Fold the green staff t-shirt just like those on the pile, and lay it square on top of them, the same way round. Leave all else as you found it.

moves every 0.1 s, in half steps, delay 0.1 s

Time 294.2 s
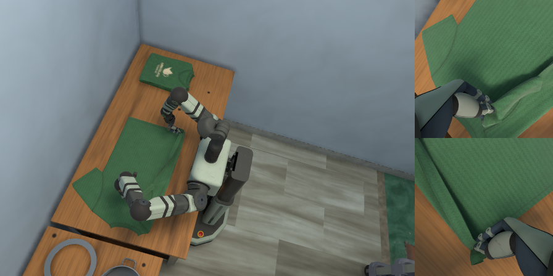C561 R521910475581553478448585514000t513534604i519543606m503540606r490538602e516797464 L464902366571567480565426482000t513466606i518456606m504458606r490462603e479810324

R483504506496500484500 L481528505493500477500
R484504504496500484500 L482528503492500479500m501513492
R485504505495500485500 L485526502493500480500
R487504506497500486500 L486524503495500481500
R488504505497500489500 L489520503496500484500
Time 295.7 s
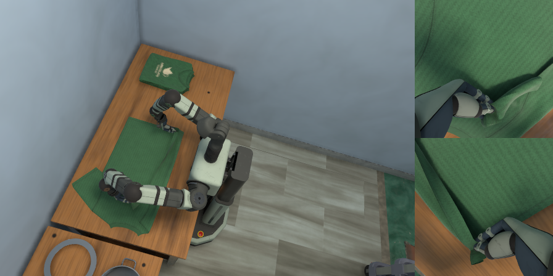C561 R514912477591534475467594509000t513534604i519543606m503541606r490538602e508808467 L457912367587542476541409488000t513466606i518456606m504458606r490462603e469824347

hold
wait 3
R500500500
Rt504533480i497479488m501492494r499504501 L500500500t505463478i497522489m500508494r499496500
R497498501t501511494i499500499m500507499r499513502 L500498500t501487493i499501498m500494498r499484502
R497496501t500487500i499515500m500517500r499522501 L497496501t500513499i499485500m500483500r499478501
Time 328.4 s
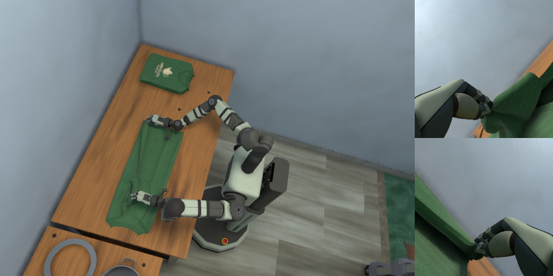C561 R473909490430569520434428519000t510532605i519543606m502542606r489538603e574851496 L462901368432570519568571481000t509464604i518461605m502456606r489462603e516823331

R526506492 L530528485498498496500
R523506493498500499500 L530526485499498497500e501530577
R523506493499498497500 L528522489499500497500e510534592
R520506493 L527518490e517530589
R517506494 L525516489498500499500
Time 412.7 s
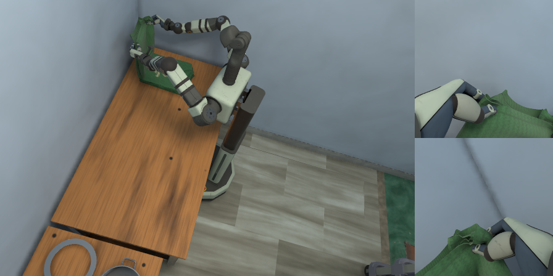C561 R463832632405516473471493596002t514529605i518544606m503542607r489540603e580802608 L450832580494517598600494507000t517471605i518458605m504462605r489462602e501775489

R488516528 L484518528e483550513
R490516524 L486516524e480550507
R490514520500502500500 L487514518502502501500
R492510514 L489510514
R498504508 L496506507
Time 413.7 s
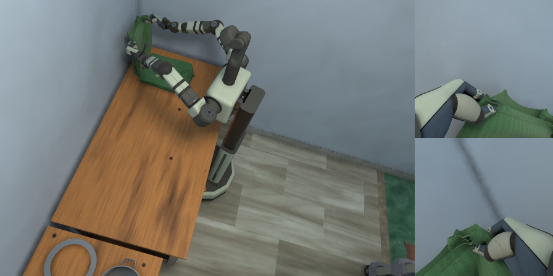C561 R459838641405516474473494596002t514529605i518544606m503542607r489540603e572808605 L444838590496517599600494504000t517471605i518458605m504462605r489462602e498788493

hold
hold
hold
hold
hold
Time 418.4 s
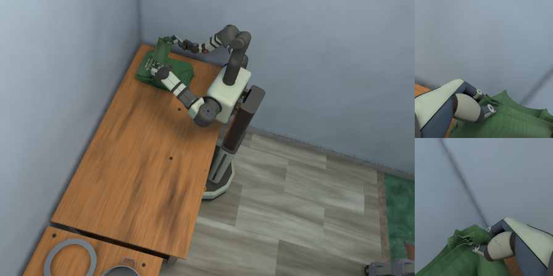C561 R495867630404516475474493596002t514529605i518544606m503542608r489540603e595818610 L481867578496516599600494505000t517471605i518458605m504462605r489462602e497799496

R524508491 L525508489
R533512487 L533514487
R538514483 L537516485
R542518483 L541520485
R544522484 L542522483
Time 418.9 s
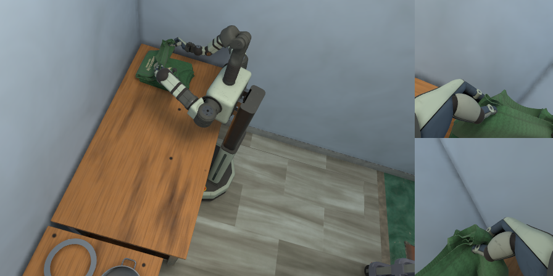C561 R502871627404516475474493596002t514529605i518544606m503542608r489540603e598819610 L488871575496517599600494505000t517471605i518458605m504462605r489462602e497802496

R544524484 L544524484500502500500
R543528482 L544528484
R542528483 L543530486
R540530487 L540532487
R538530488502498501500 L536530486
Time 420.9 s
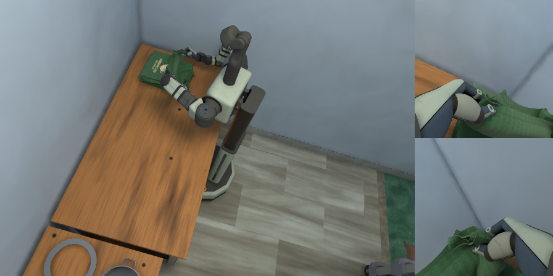C561 R521885622405516475473493596002t514529605i518544606m503542608r489540603e603828608 L506885570497517599600494505000t517471605i518458605m504462605r489462602e502818500

hold
Le496510495
hold
R502498497 Le499518497
hold
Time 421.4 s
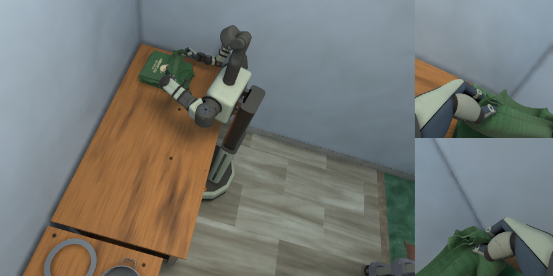C561 R521885622405516475473493596002t514529605i518544606m503542608r489540603e603828608 L506885570497517599600494504000t517471605i518458605m504462605r489462602e501820499

Le501526494
hold
L500500496e502532492
Le502536489
L502500497e501540487
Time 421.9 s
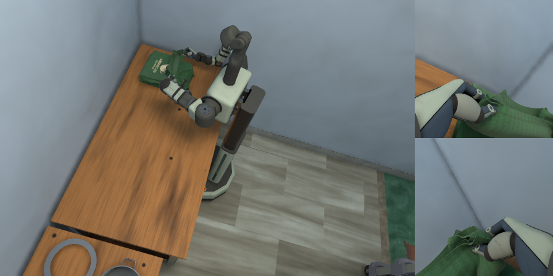C561 R521885622405516475473493596002t514529605i518544606m503542608r489540603e603828608 L506886570497517599600494504000t517471605i518458605m504462605r489462602e501825498

Le499542483
L504498498e497546477
Le497552470
L504498498e493556461
Le495556457
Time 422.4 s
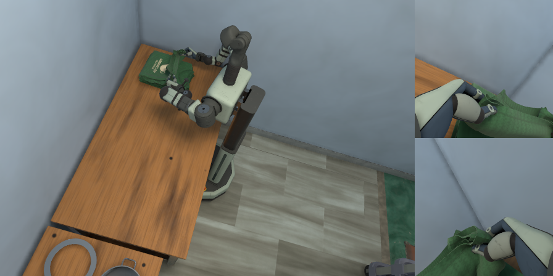C561 R521885622405516475473493596002t514529605i518544606m503542608r489540603e603828608 L506885570497517599600494504000t517471605i518458605m504462605r489462602e501836493

L502498497500502500500e495556453
L504498498e500558449
Le506558450
R505502496 L508504495503500499500e514546464
R512510495 L513510494e517534482
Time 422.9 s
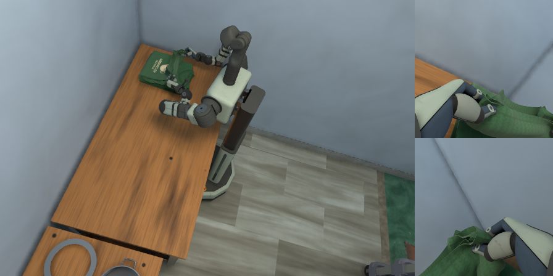C561 R521885622405516475473493596002t514529605i518544606m503542608r489540603e603828608 L506886570497517598600495504000t517471605i518458605m504462605r489461602e501851481

R516518496 L516518496e519524495
R519524495e504524493 L519524495e521520501
R520526493e510526492 L522526494e522518502
R521528492e513526489 L523528493
R521530492e510530487 L520530493
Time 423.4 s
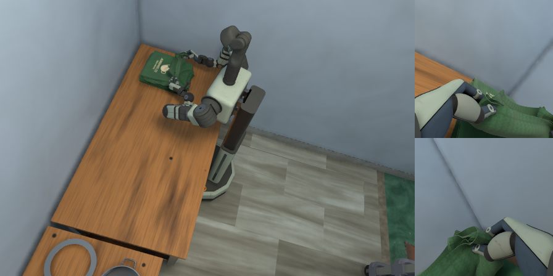C561 R525892621405516475473493596002t514529605i518544606m503542608r489540603e604833607 L510892570497516599600494504000t517471605i518458605m504462605r489461602e506858479

R520530493e508532486 L518532492
R516530493e508530486 L517530494
R514528492e508530486 L517528494
R513524494e507526488 L514526492
R512520495e504522489 L511522493
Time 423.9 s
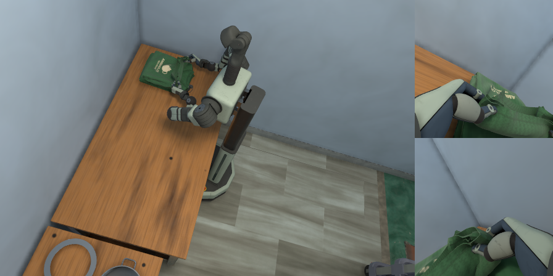C561 R529900620405516475473493596002t514529605i518544606m503542607r489541603e606841603 L515900569497516599600494504000t517471605i518458605m504462605r489461602e513863479

R508512495e502514492 L508512495
hold
hold
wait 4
Lt502458474i497525486
Rt503534482i498481490m501491493r500503500 Lt500467483i498516492m501504496r499495501
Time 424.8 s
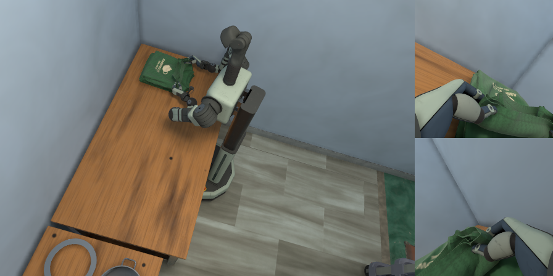C561 R530902620405516475473493596002t514529605i518544606m503542607r489541604e607844602 L516902568497516599600494504000t517471605i518458605m504462605r489461602e515865479

R501500498t500510495i500501498m500508498r499514500 L500500496t497491496i500496499m500489500r499487501
Rt499488499i500518499m501518499r499523499 Lt495512500i500480500m499473502r499477500
R501498498t498482500i500518500m503520499 Lt495518500i499480500m498478501r501480500
Rt498480500i499519498m502517498r502508499 Lt496521500i499481499m499484499r501487499
Rt499490500i500508499m501508499r502505499 Lt499509499i500492499r501493499
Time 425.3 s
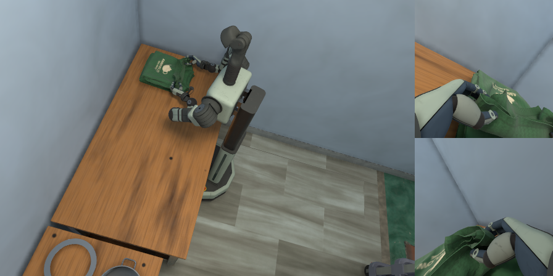C561 R531902620405516475474493596031t513518604i518562606m503561606r488563603e607844602 L516903568497516599600494504031t513482605i518439606m503438606r489439603e515865478

Rt500498500i500502500 Lt500502500i500498500
Li500501500
Ri500498500 Lm500501500
Lm500501500
hold
R501498498
hold
R501498498 L500498496
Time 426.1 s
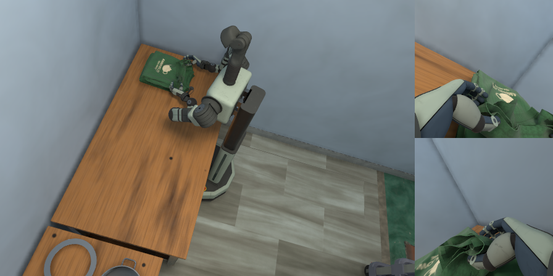C561 R531902620405516475474493596040t512513604i518565605m503566605r490566602e607844602 L516903568497516599600494504040t512487605i518435605m503435605r489434602e515865478

hold
R500496500 L500498496
L500498496
R503496499
R508498498 L506498494
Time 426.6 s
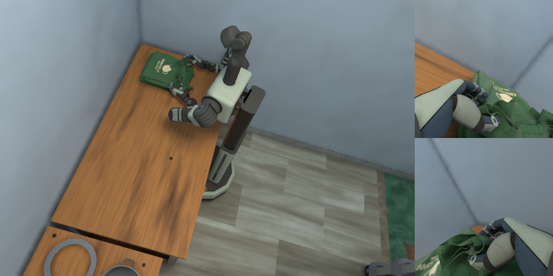C561 R531902621405516475474493596040t512513604i518565605m503566605r490566602e607844602 L516903567497516599600494504040t512487605i518435605m503435605r489434602e515865478

R515498495 L514498492
R520498493e517500499 L522498490
R523496493e523500497 L523496488e515512495
R525496494e523498497 L527496486e520518486
R527496493e520498498 L528496484e526526476
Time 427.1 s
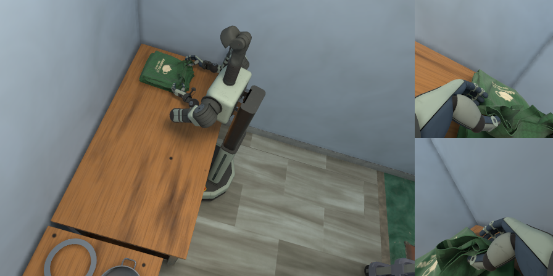C561 R535902620405516475474493596040t512513604i518565605m503566605r490566602e611843602 L520902566497516599600494504040t512487605i518435605m503435605r489434602e517866478

R530496492e521498496 L531496483e531532467
R530496492e524498495 L529494482e533532464
R530496492e526498495 L531494479e533530464
R533496492e526498495 L532496477502500501500e535526465
R535496493e526496495 L529496475e533522464
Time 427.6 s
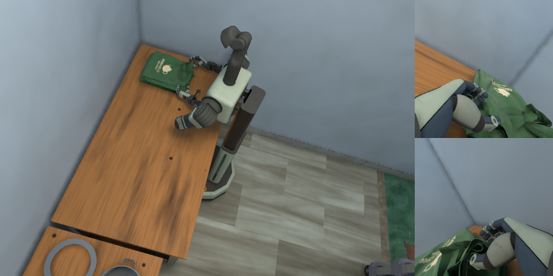C561 R543902619405516475474493596040t512513604i518565605m503566605r490566602e617843601 L528902561496517599600494505040t512487605i517435605m503435605r489434602e525874470

R533494492e525496494 L527494474e528520465
R532494493e525496494 L522494471e523516465
R530492492e524494495 L519492472e520514466
R529490494e521492496 L513490470e516512465
R527490493e518490497 L510488471e513510466
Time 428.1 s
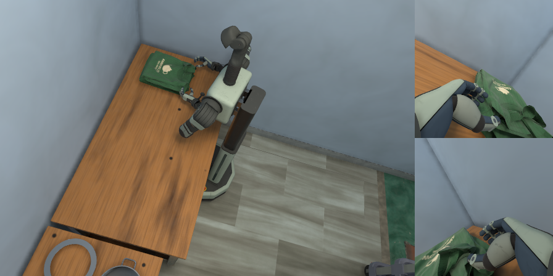C561 R551900617405516475474493596040t512513604i518565605m503566605r490566602e624841599 L534900555497517599600495504040t512487605i517435605m503435605r489434602e532879460

R524490491e517490499 L507490472e508508467
R523490493e515490498 L505490473e505506473
R520490493e513492498 L503490476e503504476
R516490496e511492497 L502490480e503502479
R509494496 L501494487e502502485
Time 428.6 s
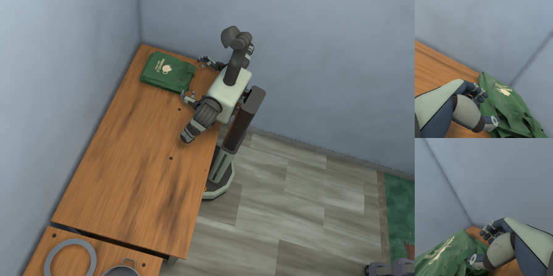C561 R557898616405516475474493596040t512513604i518565605m503566605r490566602e628839599 L535898548496517599600495504040t512487605i517435605m503435605r489434602e534881452

hold
hold
hold
hold
R500494496503498495500 L500494500498504503500
R499490495506496490500 L497490501492508509500e490498489
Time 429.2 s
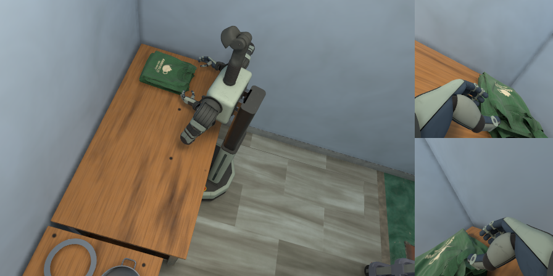C561 R558898616405517475473493596040t512513604i518565605m503566605r490566602e629838599 L535897547497517599600495504040t512487605i517435605m503435605r489434602e534881450

R498486496508494486500 L497488501488510512500e492498482
R498486496508492486500 L497486501487510513500e493500480
R498486496510492483500 L496484502486512515500e492500482
R498484496513492482500 L495482504486514515500e491498480
R495482497513492482500 L495482504485514517500e488496481
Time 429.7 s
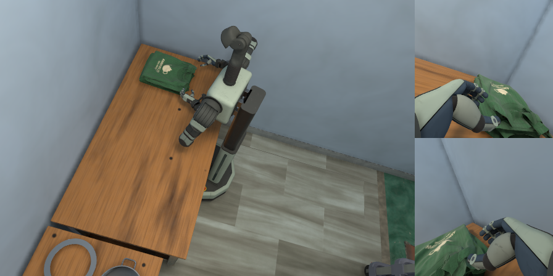C561 R557895616409531471467489594040t512513604i518565605m503566605r490566602e631830601 L534894549503528596600507494040t512487605i518435605m503435605r489434602e532881446

R495484497512490479500 L493482503484514519500e480496490
R495484497513490478500 L494482506483516520500e470492499
R494482494515490479500 L493482508482516519500e467490504
R491482495516490477500 L493484508481516521500
R492484493514490476500 L493484508480518523500
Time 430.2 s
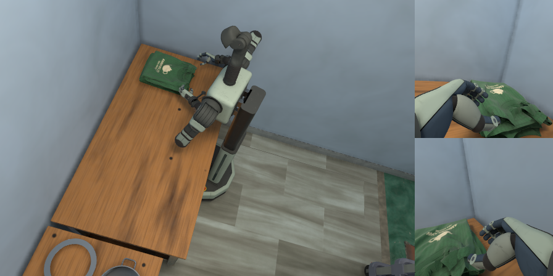C561 R556892615420551470457485589040t512513604i518565605m503566605r490566602e634817602 L533891551510544589595521479040t512487605i517435605m503435605r489434602e526879444

R491484492514488476500 L495484509480518523500e456482516
R490484494515488474500 L495484509480518523500
R490486494515488474500 L494486510478518522500
R488486493517488475500 L495490513478518522500
R487488490517488475500 L494490515480518523500
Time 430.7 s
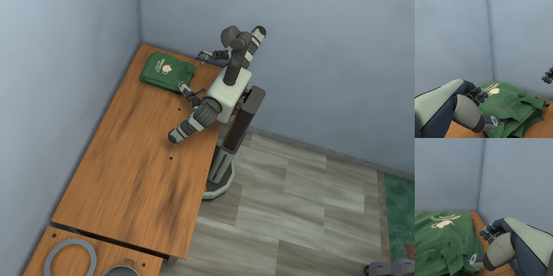C561 R553889614437572471444484582040t512513604i518565605m503566605r490566602e638806601 L531888553513563576584534458040t512487605i518435605m503435605r489434602e516875448

R487490490515488474500 L494490515480518523500
R485492491515490474500 L494492515478518522500
R485492491517490475500 L494494518478518522500
R485494491517488475500 L494494518480520523500
R485496491514488476500 L495496516481518521500e475480515
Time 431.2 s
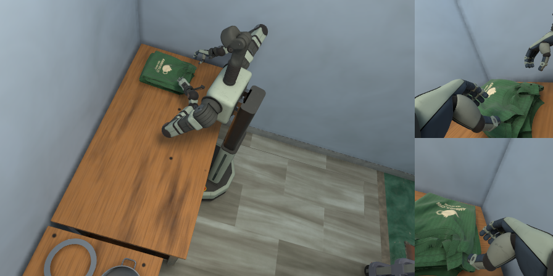C561 R550888612458588478433486573040t512513604i518565605m503566605r490566602e639802600 L529886558509579560568539438040t512487605i517435605m503435605r489434602e507869454

R483496490514490476500 L494496515481516521500e485484514
R486496489516490477500 L495496516481516521500e488488516
R486496489515490479500 L495498516482516519500
R486498489512490479500 L495500516483516518500
R485498491512490479500 L496498514485514517500
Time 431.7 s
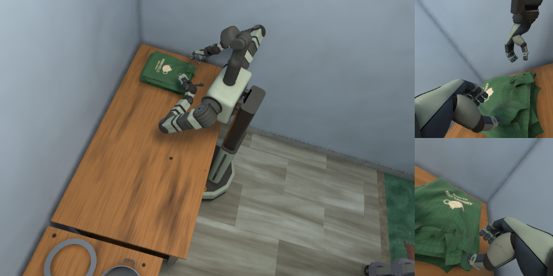C561 R546888611479597488425492565040t512513604i518565605m503566605r490566602e637805601 L527887563501590544551537422040t512487605i518435605m503435605r489434602e502864458

R486498492512492479500 L497500512485514517500
R488498493512492484500 L497498512486514515500
R489498491511492486500 L497500512487512513500
R492500490509494485500 L498500511487510513500
R491498492507496488500 L499500509488508512500
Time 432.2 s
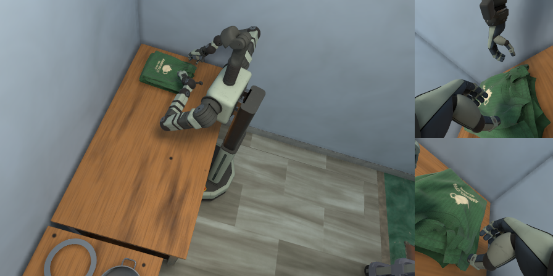C561 R543888609495600497419498559040t512513604i518565605m503566605r490566602e631811604 L526887566493594532536533413040t512487605i518435605m503435605r489434602e504864462

R495498497504498493500
R499498497502498497500 L501498498499502502500
hold
hold
R497502498t500502500i500499500m500499500r500498500 L500504500t500498500i500502500m500501500r500502500
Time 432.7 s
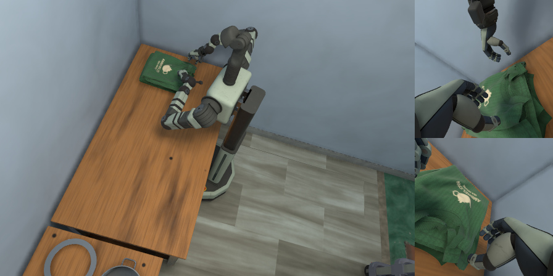C561 R543888609500600499418500558040t512513604i518565605m503566605r490566602e627814606 L525887567490595529532530410040t512487605i518435605m503435605r489434602e505865465

R494506499t500505500i500496500m500496500r500495500 L500508504t500495500i500505500m500504500r500505500
R491510499m500496500 L500510507498500499500t500495500
R493512500t500504500i500496500m500496500r500495500 L501512505t500495500i500505500m500504500r500505500
R493512500t500504500i500496500m500496500r500495500 L501514505498500499500t500495500i500505500m500504500r500505500
R491514499t500504500i500496500m500496500r500495500 L500516507t500496500m500504500r500505500
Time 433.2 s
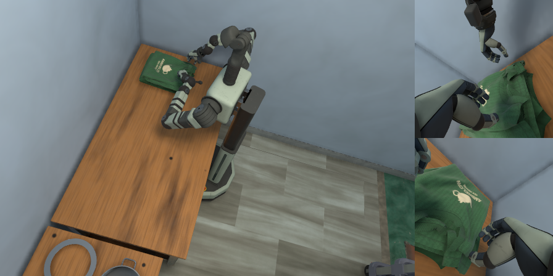C561 R541891610500600499418501558030t513518604i518560605m503561605r490560602e626816606 L525890569491596528532529410029t513482605i517441605m503439605r489440602e506865466

R488516500t500504500i500496500m500496500r500495500 L500516507498500499500t500496500i500505500m500504500r500505500e513504510
R488516500t500504500i500496500m500496500r500495500 L499516509t500495500i500505500m500504500r500505500e514506508
R491516499t500504500i500496500m500496500r500495500 L500518507498500499500t500495500i500505500m500504500r500505500
R491516499502500501500t500504500i500496500m500496500r500495500 L500520507496500500500t500495500i500505500m500504500r500505500
R491518499t500504500i500496500m500496500r500495500 L501520505t500495500i500505500m500504500r500505500
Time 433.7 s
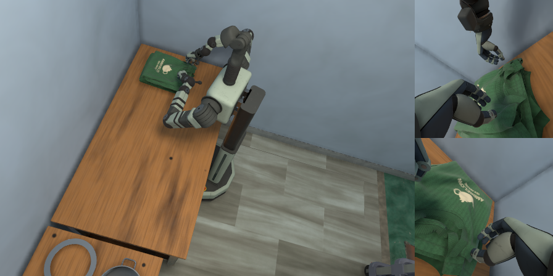C561 R538895610500600499418500558018t513523605i518554605m503555605r490552602e623820607 L525895572492596526532527409016t513475605i517448605m503446605r489448602e508865468

R493520500t500504500i500496500m500496500r500495500 L500520504498500499500t500495500i500505500m500504500r500505500
R496520500t500505500i500496500m500496500r500495500e497520498 L500520504498500499500t500495500i500505500m500504500r500505500
R494518499t500505500i500496500m500496500r500495500 L501520503t500495500i500505500m500504500r500505500
R497520498t500505500i500496500m500496500r500495500 L502520501497500501500t500495500i500505500m500504500r500505500
R498518499t500505500i500495500m500495500 L500520500t500495500m500504501
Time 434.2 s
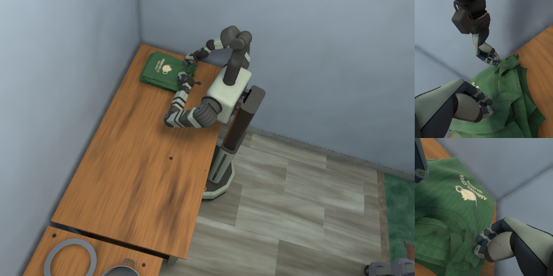C561 R536901611500600500418500558006t513530605i518548605m503549605r490545602e621824606 L525901573492597523533524409002t513468605i517455606m503452605r489455602e509866470

R499518497t500505500i500495500m500495500r500497500 L500520500498500499500m500505500
R498518496t500505500i500495500m500495500r500496500 L500518500497500498500t500494500i500505499m500505500r500504500
R499516497t500505500i500495499m500495500 L501516498t500493499i500506498m500506499r500504500
R501514498t500506499i500494498m500495500 L501514498m500505500
R501512498i500497499m500499500 L501514498t502480493i498511496m501505498
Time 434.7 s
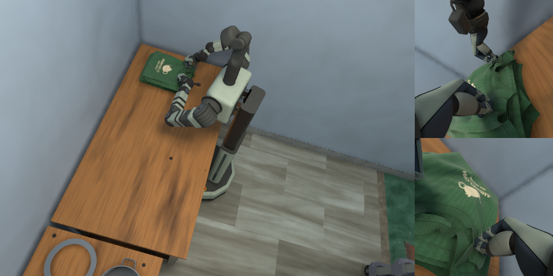C561 R535906611500600500418500558000t513535605i518543606m503542606r490539602e620826606 L525906574493598521533522408000t512465606i518457606m503459606r489461602e510866471

R499510497t502519492i498490496m500496497 L501512498498500499500t505465482i497520489m501509494e510506503
R500506496t504534481i497481490m501492494 Lt508455470i496527484m501513491
Rt507541472i497474485m501488492
Rm501489493 Lt508461472
R501498498t508535475 Lt508462473
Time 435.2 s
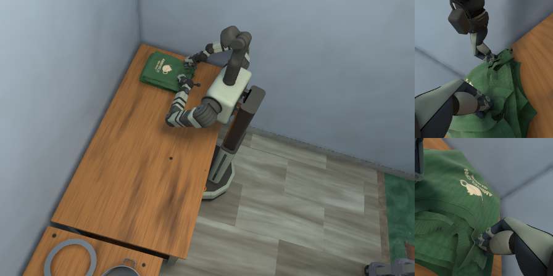C561 R535908611500600500418500558000t511543603i518540605m504541605r490538602e619828606 L525908574493598520533521408000t512457604i518460605m504460605r489462602e511866471

Ri497478487
Lm501512493
hold
hold
hold
hold
Lt508464474
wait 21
Li496523486
Lt508467476
hold
hold
Lt508468476
Li496524485
hold
hold
R502500501 L502500497
R505502503 L503502495
R506504506 L501504494
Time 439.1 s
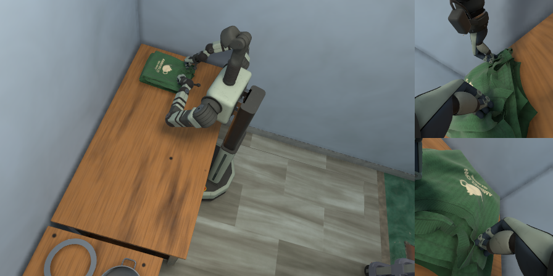C561 R535908611500600500418500558000t512543603i518540605m504541605r490538602e620828606 L525908574493598520533521408000t511452602i518461604m503461605r489462602e511866471

R508506507 L502502492
R508504507 L502502492
R508504510 L503502490
R509502512 L503502490
R511502513 L503502490
